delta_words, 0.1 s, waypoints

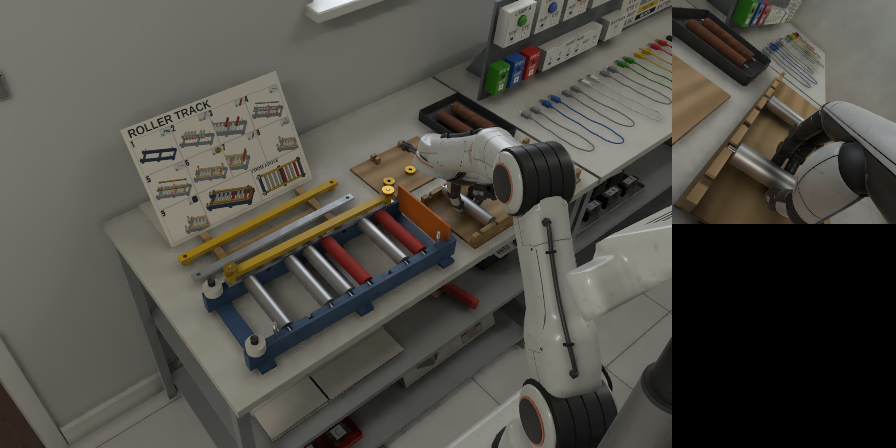R 330 1065 1172, 10 99 7, 78 -12 61, 26, tips 21 44 176, 34 90 178, 9 91 178, -14 58 84, -30 58 76. Base. Camera 1106, 0 70 72, 100 0 0

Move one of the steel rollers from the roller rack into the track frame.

R left 4 up 21 near 4 ccw 1 tipleft 1 close 15t503526491i498486496m499486495r499501497l500500498 B500501500
